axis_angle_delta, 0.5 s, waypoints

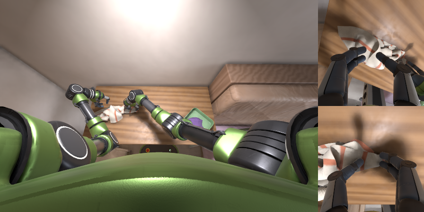R 460 223 811, 0 0 -100, 8 -100 0, 36, tips 0 -26 145, 12 27 146, -12 27 146. L 457 420 917, 0 0 -100, 47 -88 0, 22, tips 0 20 145, 12 -19 146, -12 -19 146. Base. Head 0 66. Camera 93 3 1696, 40 0 -91, 0 -100 0

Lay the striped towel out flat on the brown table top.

right position: 0.0 0.0 -0.8; rotation: 0.56 -0.75 -0.34 0.1; gripper: 4.0; thumb: 0.0 -0.3 0.1; index: 0.0 0.0 0.0; middle: 0.0 0.1 0.1
left position: 0.0 0.0 0.0; gripper: 2.2; thumb: 0.0 0.0 0.1; index: 0.0 0.0 0.0; middle: 0.0 0.0 0.0
head: 0.1 -0.1
